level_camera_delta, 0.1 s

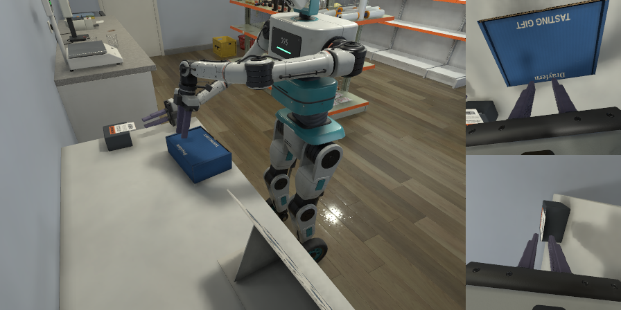R -430 663 1212, -83 9 -56, 9 100 3, 24. L -216 592 994, -21 97 -14, 54 0 -84, 40. Base. Camera 1522, -1 58 81, 100 1 0

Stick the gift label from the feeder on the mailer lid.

R494501498500500501500 L500500500500500500501 B500500500
